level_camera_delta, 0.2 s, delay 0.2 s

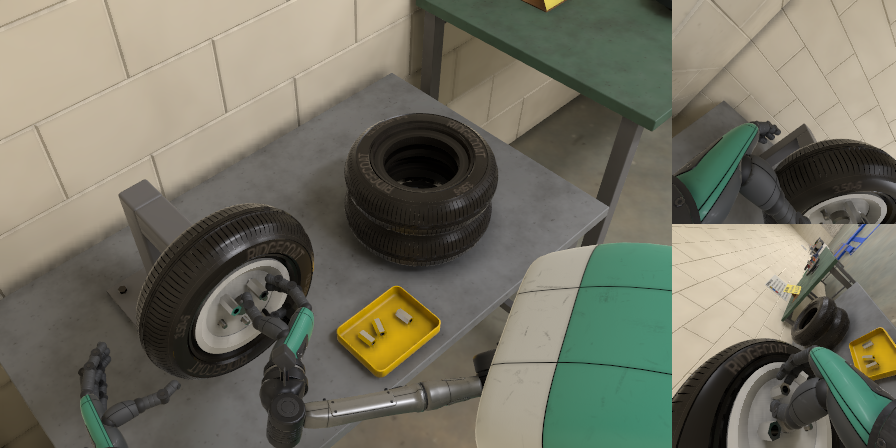R -150 904 686, -66 0 75, 75 10 65, 30, tips 15 24 124, 24 69 126, 6 69 125, -10 40 66, -21 39 60. L -329 934 576, 48 1 88, 88 -1 -48, 96, tips 15 21 118, 21 -115 119, 4 -115 120, -13 -116 117, -28 -113 96. Base. Camera 1208, -3 74 67, 100 4 0

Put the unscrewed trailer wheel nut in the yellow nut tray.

R500500500424500585493t500505500i500493500m500495500l500500500 L500500500t500499500i500500500m500501500r500500500l500501500 B500500500
